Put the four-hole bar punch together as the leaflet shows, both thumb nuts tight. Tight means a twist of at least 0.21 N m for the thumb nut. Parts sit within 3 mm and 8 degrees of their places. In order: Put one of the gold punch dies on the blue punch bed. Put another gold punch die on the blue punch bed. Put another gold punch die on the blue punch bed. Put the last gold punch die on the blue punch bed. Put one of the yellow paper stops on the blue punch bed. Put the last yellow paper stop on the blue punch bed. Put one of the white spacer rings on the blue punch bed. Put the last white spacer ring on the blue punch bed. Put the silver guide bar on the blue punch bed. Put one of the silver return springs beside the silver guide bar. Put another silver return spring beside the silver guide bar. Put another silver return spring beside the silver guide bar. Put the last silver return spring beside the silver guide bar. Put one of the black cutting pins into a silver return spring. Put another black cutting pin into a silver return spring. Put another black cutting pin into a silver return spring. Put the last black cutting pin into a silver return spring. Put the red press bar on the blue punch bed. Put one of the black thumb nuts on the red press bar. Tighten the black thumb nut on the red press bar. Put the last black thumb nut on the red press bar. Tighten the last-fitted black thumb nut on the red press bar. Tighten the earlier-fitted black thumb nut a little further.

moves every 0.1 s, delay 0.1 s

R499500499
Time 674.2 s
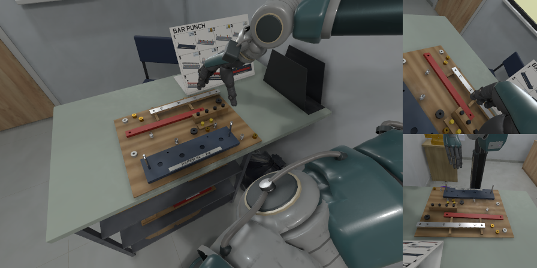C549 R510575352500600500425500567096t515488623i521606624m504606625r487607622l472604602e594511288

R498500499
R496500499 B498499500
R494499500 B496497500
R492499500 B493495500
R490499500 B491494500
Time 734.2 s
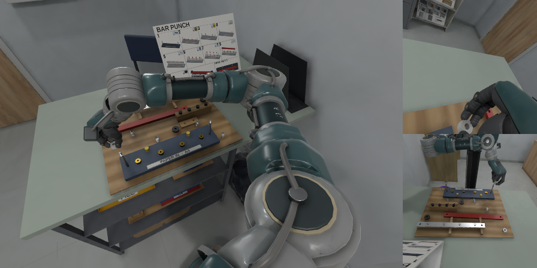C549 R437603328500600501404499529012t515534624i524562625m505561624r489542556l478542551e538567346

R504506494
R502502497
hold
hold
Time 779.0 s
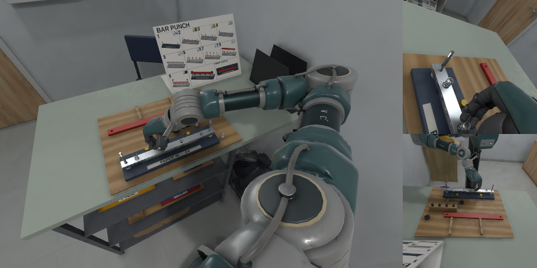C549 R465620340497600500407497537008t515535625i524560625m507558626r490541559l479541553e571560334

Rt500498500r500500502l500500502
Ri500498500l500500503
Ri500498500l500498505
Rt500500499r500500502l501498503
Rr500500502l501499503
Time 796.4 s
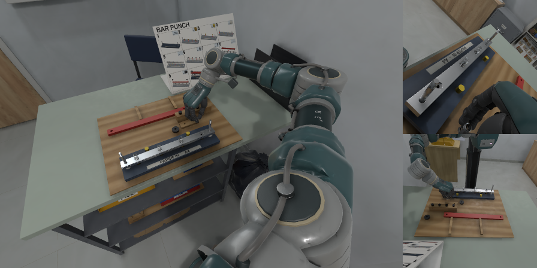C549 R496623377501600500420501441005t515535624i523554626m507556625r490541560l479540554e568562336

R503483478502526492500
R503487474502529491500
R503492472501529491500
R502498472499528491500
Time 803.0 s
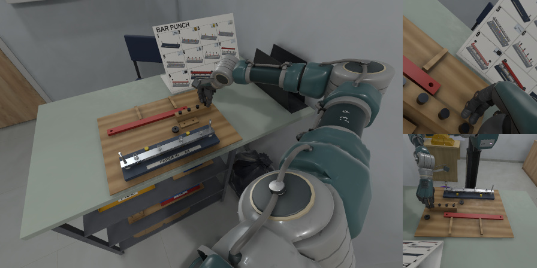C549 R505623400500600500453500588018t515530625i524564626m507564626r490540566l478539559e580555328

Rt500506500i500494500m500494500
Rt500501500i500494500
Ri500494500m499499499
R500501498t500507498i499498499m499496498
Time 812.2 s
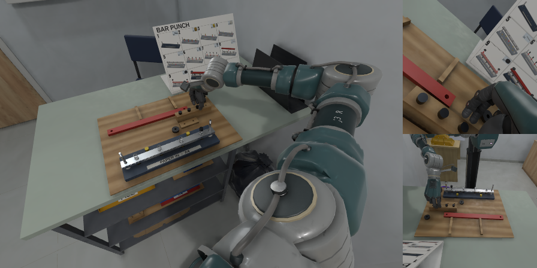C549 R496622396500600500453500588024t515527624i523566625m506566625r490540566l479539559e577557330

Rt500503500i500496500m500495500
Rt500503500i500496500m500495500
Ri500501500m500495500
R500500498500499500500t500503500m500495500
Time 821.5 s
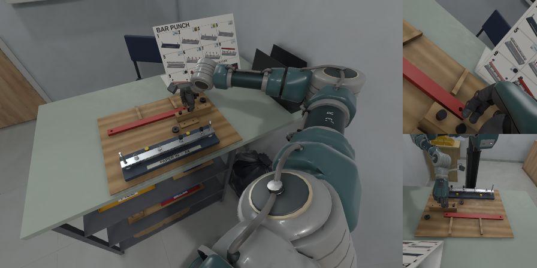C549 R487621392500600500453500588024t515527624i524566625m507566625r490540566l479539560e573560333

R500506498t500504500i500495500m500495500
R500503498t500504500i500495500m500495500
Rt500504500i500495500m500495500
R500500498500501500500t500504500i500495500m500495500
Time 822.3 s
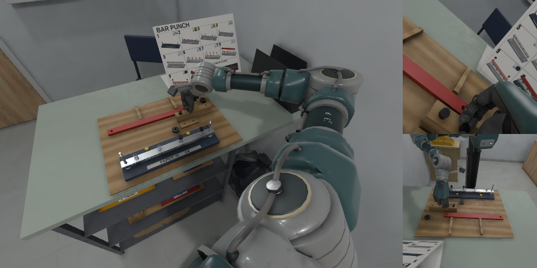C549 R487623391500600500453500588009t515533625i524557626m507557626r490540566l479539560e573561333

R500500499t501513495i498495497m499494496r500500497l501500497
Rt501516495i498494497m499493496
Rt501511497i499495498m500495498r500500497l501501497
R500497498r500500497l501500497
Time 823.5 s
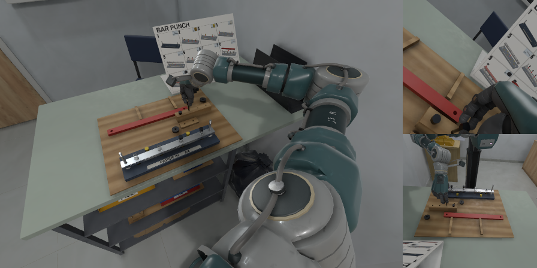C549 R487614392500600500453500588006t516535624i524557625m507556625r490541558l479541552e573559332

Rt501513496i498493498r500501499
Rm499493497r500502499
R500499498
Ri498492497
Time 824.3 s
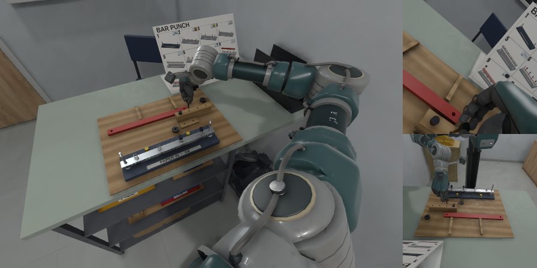C549 R487610390500600500453500588006t516535624i524557625m506556625r490543556l478542551e574559332

R484477462
R480482453501500500500
R478487449
R478492447
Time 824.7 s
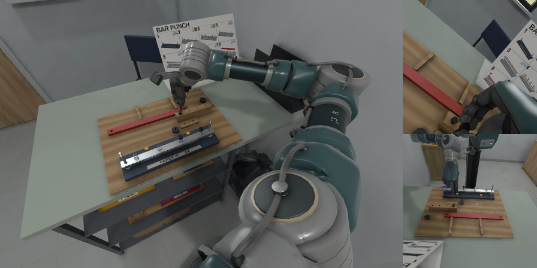C549 R480602375500600501453499588006t515535624i524557626m506556625r490543556l478542551e573558333

R478496447500499500500
R478499448
R479502450500500500500
R482506455500500500500e477511511
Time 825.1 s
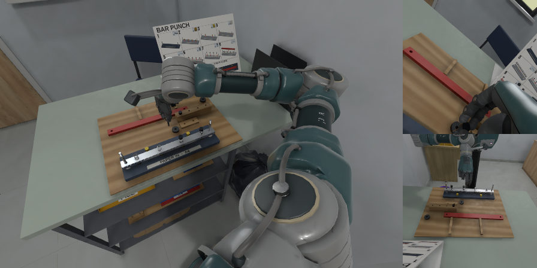C549 R471601353499600502453498588005t515535624i524557626m506556625r490543556l478542551e567563336

R485508463e479509509
R490509475e485510505
R494510484e491509502
R497506492
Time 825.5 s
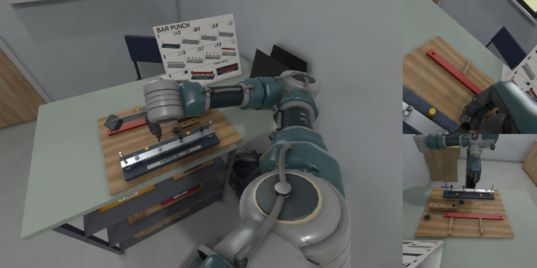C549 R466605340499600502453498588005t515535624i524557626m506556625r490543556l478542551e558568340

hold
R500500499
hold
R500500499
R499502499
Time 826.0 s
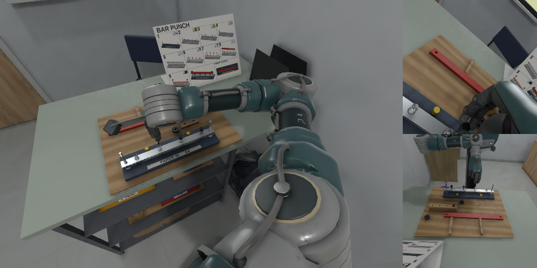C549 R465606339499600502453498588005t515535624i524557626m506556625r490543556l478542551e556569341

R498505500
R498506500
R499505500t500514495i498491496
R500505499
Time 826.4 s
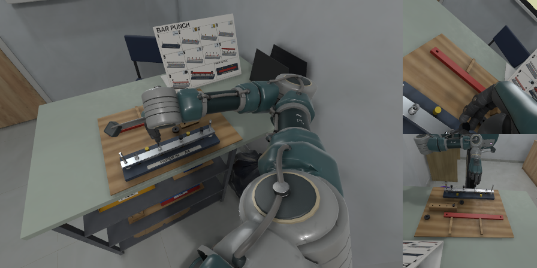C549 R465608340500600502453498588005t515535624i524557626m506556625r490543556l478542551e556570341

R501506499
R500504498
R500501499
hold
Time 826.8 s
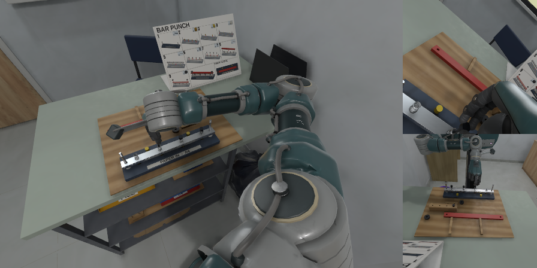C549 R465610340499600502453498588005t515535624i524556625m506556625r490543556l478542551e556571340

hold
R500504498
R501509498
R501510498
R501508498
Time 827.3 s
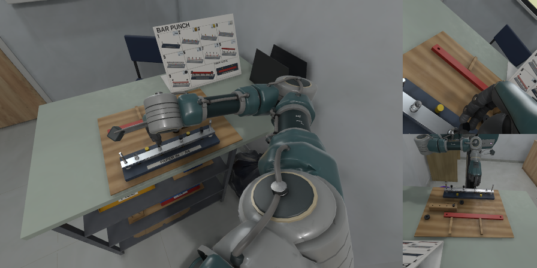C549 R465612340499600502453498588005t515535624i524556625m506556625r490543556l478542551e557571340

R500505498
R499504499
R499504499
R500504499
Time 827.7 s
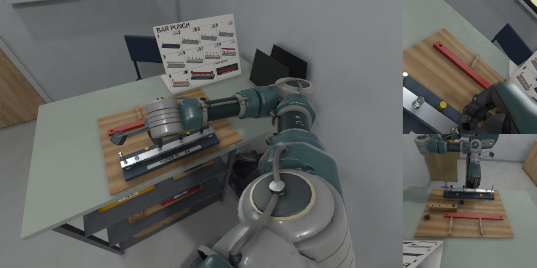C549 R465615340499600502453498588005t515535624i524556625m506556625r490543556l478542551e557572340

R501502498
hold
hold
hold
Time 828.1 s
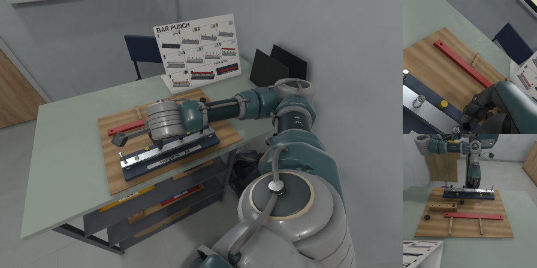C549 R465616340499600502453498588005t515535624i524556625m506556625r490543556l478542551e557572340

R499501499
R499502499t501511497i498493498m500495498
Rt500504499i499498499m500498499
Rt500499500i500501500m500501500
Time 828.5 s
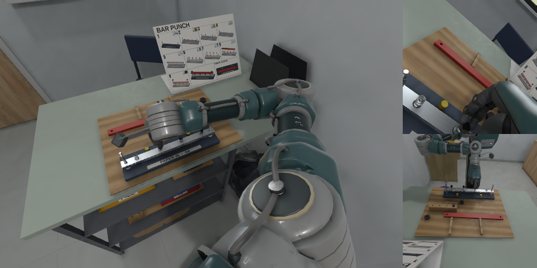C549 R465616340499600502453498588006t515535624i524557625m506556625r490543556l478542551e557572340

Rt500499500i500501500
R500500499t500498500i500502500m500502500
Rt500498500i500502500m500503500
R500499498t500494500i500507500m500508500r500499501l500499501
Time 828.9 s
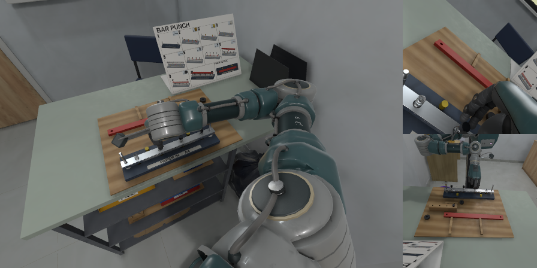C549 R465617340499600502453498588010t515533624i524559625m506558625r490543556l478542551e557573340

R500491498t500493500i500507500m500509500r500499502l500500503
R500482501t500496500i500506500r500498506l500499503
R504481514m500503500r500499504l501497504
R509486529r500498504l501498505
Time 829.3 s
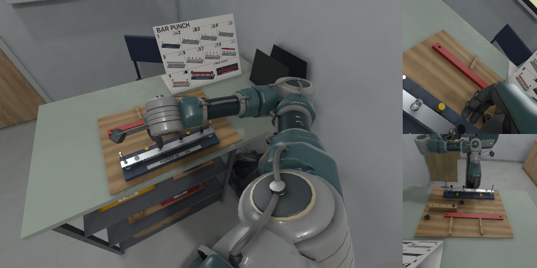C549 R465612341499600502453498588024t514527624i524566625m506567625r490541560l478541554e557572340

R513491542r500498503l500500503
R515496548r500499503l500501503
R516500551l500500502
R516503551500500500500r500500502
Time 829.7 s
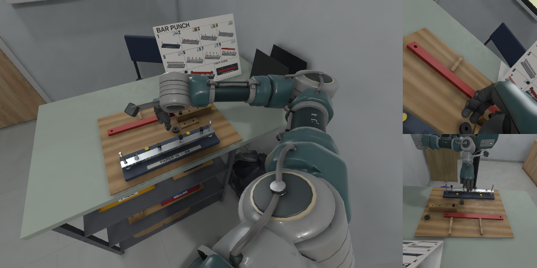C549 R470609359500600501453499588025t514527624i524567625m506567625r490539564l478540558e565566337

R515507549r500501502
R514511546
R513514539500501500500
R510515530
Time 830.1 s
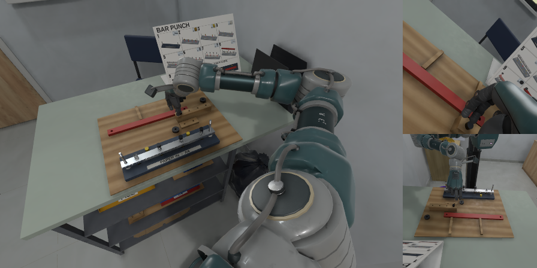C549 R476613379500600500453500588025t514527624i524567625m506567625r490540566l478539559e569563335

R505515517
R502513508
R501508502
hold
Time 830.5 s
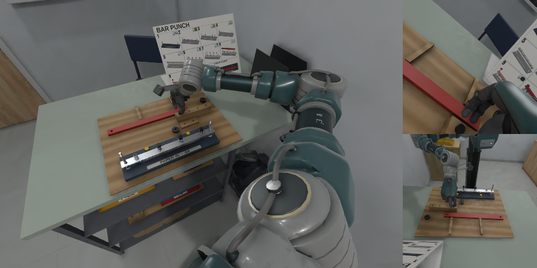C549 R478619387500600500453500588025t514527624i524567625m506567625r490540566l478539559e568565335

hold
hold
R499501499
R499503499500499500500
R499506499
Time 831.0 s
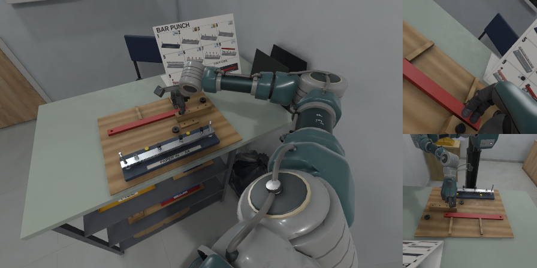C549 R478620387500600501453499588025t514527624i524567625m506567625r490540566l478539559e568565335

R500507498t501502500i500497500m500497500
R500505498t501504500i500495500m500495500
R500503498i500495500m500495500
R499501498500501500500t500504500i500495500m500495500
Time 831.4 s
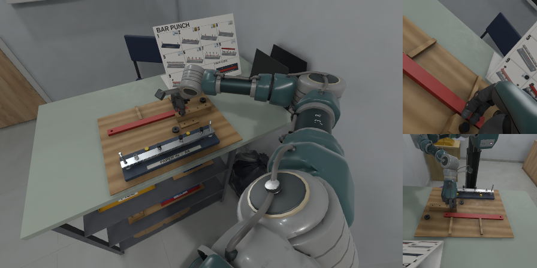C549 R478623387500600500452500588020t515529624i524564625m506564625r490540566l478539559e568566335

Rt500503500i500495500m500495500
R500499499500500500500t500503500i500495500m500495500
R500499499500499500500t500503500i500494500m500495500
Rt500504501i500494500m500500499
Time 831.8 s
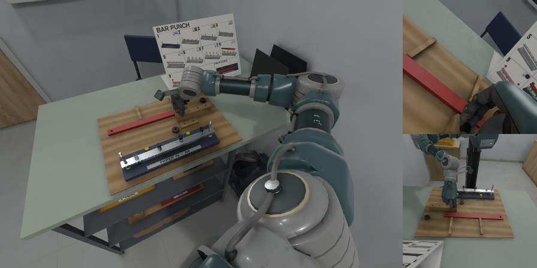C549 R478623387500600500453500588010t515533624i524558626m506559626r490540566l478539559e568566335

R500499498500500500500t500502499i499498499m500498499
Rt501509497i498496498m500495498r500500498l501500499
Rt501511495i498495497m500493497r500500497l501500497
R500498499
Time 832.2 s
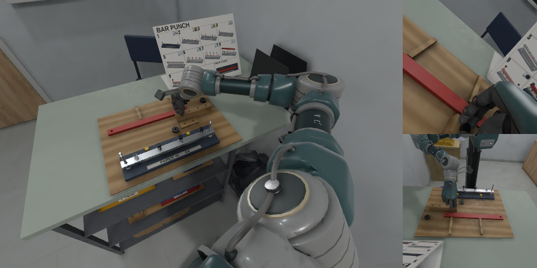C549 R478623387500600500453500588007t515534624i524556626m506558625r490540566l478539559e568566335

R500497499t501511497i499494498m500493497r500500497l501500497
R500494498r500500497l501501498
R500491498l501501498
R500485498m499493497r500500497l500500498
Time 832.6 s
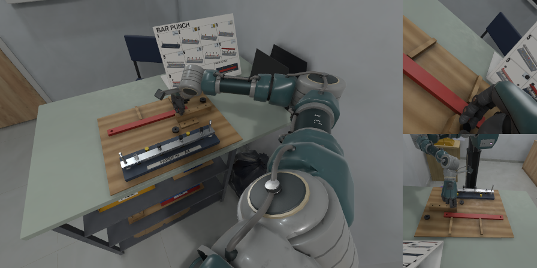C549 R478622387500600500453500588006t516535624i524555625m507557625r490540562l479539556e568566335

R500481499
R500481499r500501497l500500498
R500484499
R500488499
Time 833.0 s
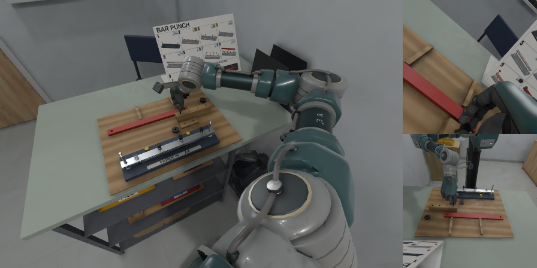C549 R478616387500600500453500588006t516535624i524555625m506557625r490540559l479540553e568564335

R500492499r499501498l500501499
hold
hold
Rr500502499l500501499
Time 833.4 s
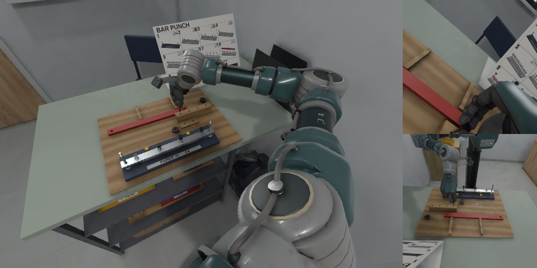C549 R478612387500600500453500588006t516535624i524555625m506557625r490541557l479541552e568564335

hold
R500498497
R498491494
R495483489e500494501
R489478478
R483478467
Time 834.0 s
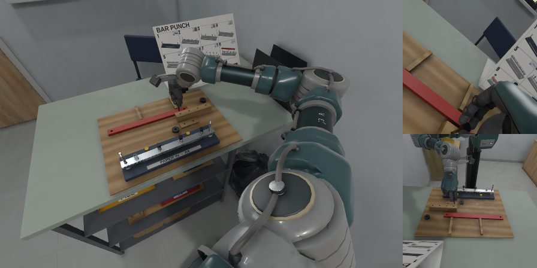C549 R477609385500600500453500588006t516535624i524555625m506557625r490543556l478542551e568563335

R477482458
R475485455t501512496i498494498m500493497
R474490453t501514495i498493497m500492497
R474492452t501516494i498492497m500491496
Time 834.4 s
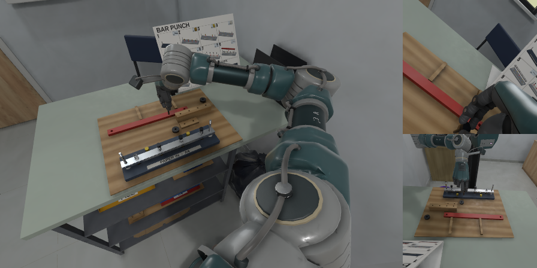C549 R469602369500600500453500588006t516535624i524555625m506557625r490543556l478542551e563564338

R473496451
R473499451m499491496
R474502452e462512509
R476505455e462510507
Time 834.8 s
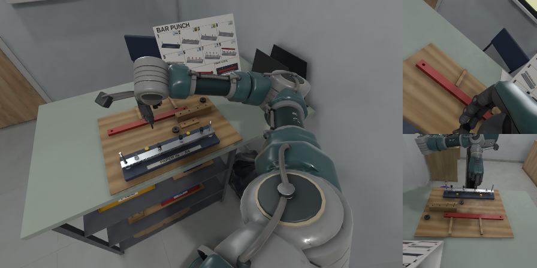C549 R458600350500600500453500588005t516535624i524555625m507557626r490543556l478542551e549570343

R479507461
R484509468
R489510478t500512496i498493498m500492497
R494509487t500510497i499494498m500493497
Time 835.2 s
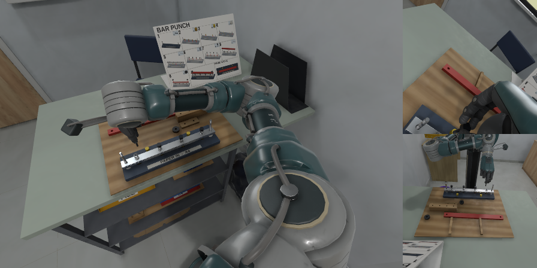C549 R449603334500600500453500588005t516536624i524555625m506557626r490543556l478542551e534574345

R498505494
hold
Ri499495498
hold
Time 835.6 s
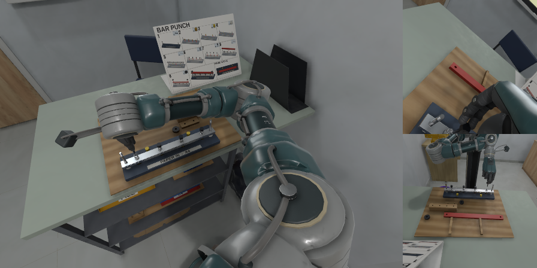C549 R447605331500600500453500588006t515535624i524555625m506557626r490543556l478542551e531576345

R499500499
R498504498503501499500
R497508498505501498500
R497508498504500498500
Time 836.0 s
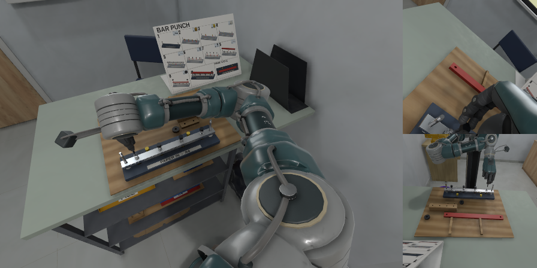C549 R447606331501600501453499588006t515535624i525555625m507557626r490543556l478542551e530577345

R499506499
R500505499
R501506498
hold
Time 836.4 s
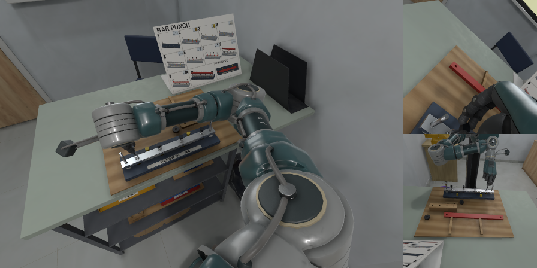C549 R446609331502600505453497588006t515535624i525555625m507557626r490543556l478542551e529578344

hold
hold
R500504499
R500509499
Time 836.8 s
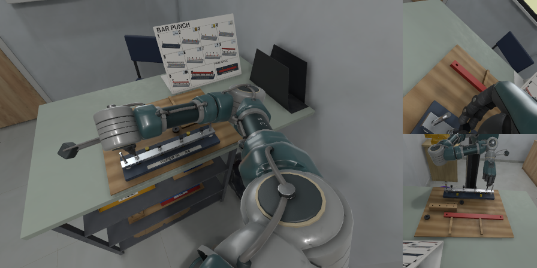C549 R447610331502600505453497588006t515535624i525555625m507557626r490543556l478542551e529579344

R501510499
R500508498
R500505498t502511496
R500504499
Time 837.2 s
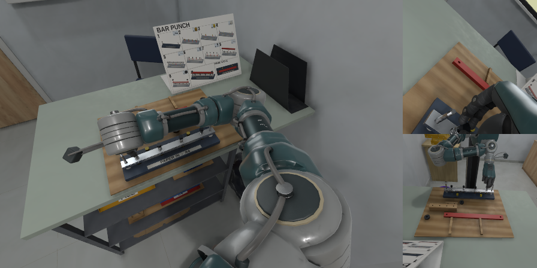C549 R447614331502600505453497588006t515535624i525555625m507557626r490543556l478542551e530580344

R500504499
R500505498
R500503498
hold
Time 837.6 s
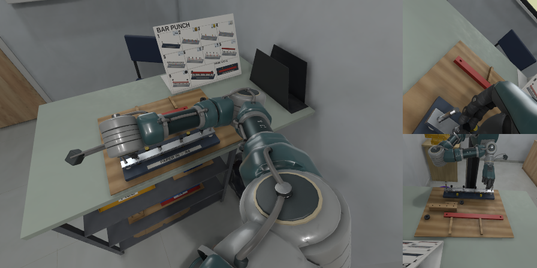C549 R447616330502600505453497588006t516535624i525555625m506557626r490543556l478542551e531581343

hold
Rt500505498i499498499m500496498
R500500499t499500500i500499500m500499500
Rt500499500i500501500m500501500
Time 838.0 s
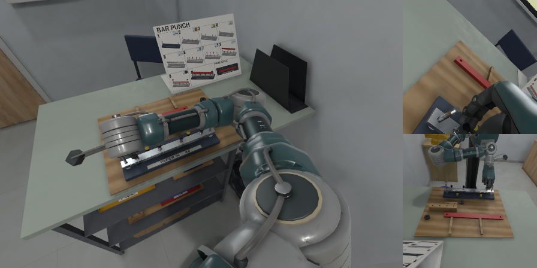C549 R447616331502600505453497588006t516534624i525555625m507557626r490543556l478542551e531581343

Rt500499500i500502500m500502500
Rt500499500i500503500m500503500
R501498499t500498500i500503500m500503500
R501491499t500493500i500510500m500509500r500498504l500499503
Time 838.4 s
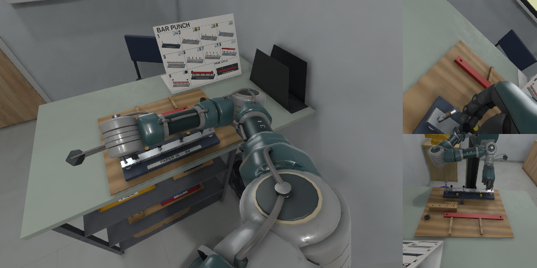C549 R447616331502600505453497588011t516532624i525558625m507559626r490543556l478542551e531581343

R500483501t500497500i499505500m500503499r500499503
R499481513499500500500t500493500i499508500m500507499r500498507l501498506
R498485528499501500500t500490501i499510500m500509500r500500504l500499503
R499492542t500488500i500511500m500511500r500500504l500500503e520486503
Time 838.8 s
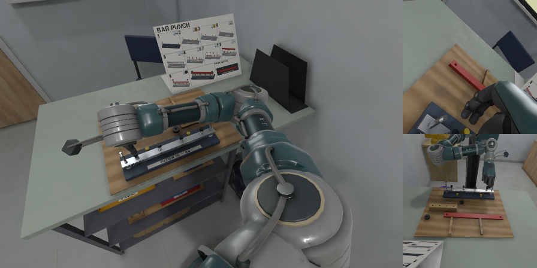C549 R447610335503600504453498588025t515526624i524566625m507566625r490541561l478540556e531579344

R500497549499501501500t500493500i500508500r500500502l500500502
R501501552499501501500r500500502
R501504552499501501500r500500502
R501509551r500500502l501500501
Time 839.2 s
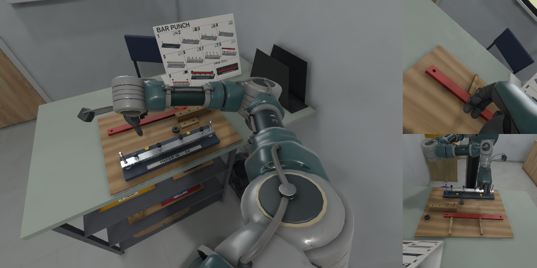C549 R446610355502600502455499589043t515517624i524576625m507576625r490541564l478540558e538574344

R500513549500502501500r500499501
R499519546500502501500r500499501
R499524541499501501500l500499501
R500527531
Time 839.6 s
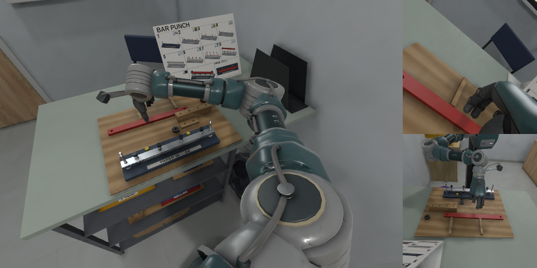C549 R446616376501600500456500590044t515517624i524576625m507576625r490540566l479540559e540575344

R501527520500501501500
R500522509
R500516503
R500508500
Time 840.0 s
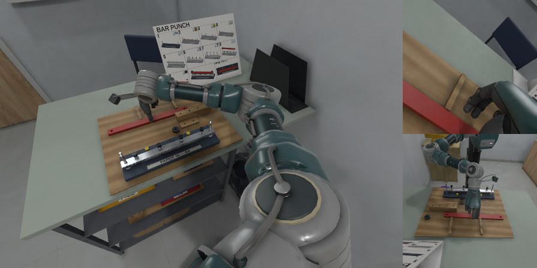C549 R446626384500600499457501590044t515517624i524576625m507576625r490540566l479539560e539578343

hold
hold
hold
R499502498
R498505498501500500500
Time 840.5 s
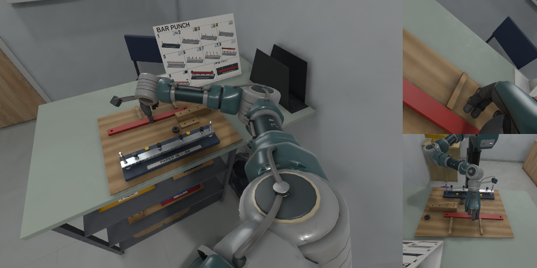C549 R446628384500600500457500590044t515517624i524576625m507576625r490540566l479539560e539579343

R498507498e499500500
R500508499t500503500i500497500m500497500
R500505500t500505500i500495500m500495500
R500504499i500495500
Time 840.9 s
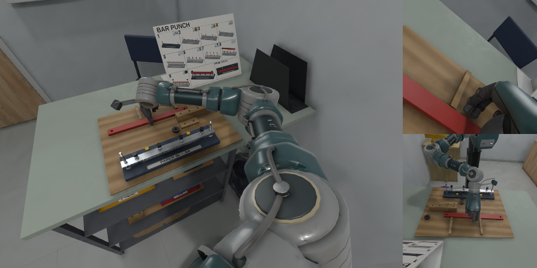C549 R446631384500600500457500590041t515518624i524575625m507574625r490540566l479539560e538579343

Rt500504500i500495500m500495500
Rt500504500i500495500m500495500
Ri500494500m500495500
Rt499504500i500494500m500495500
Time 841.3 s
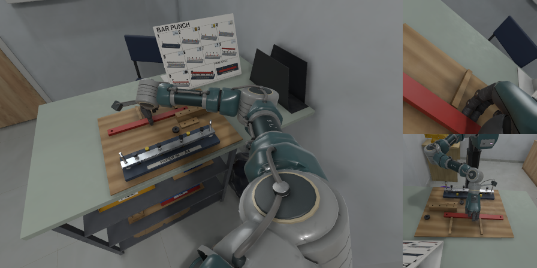C549 R446632384500600500457500590030t516523624i524568626m507568625r490540566l479539560e538580343

Rt499504500i500499500m500501500
R501499498t500504500m500502500
Rt501510498i499493498m499494498r500500499l500500499
R500499499t502520494i498486496m499488496r500500497l501500497
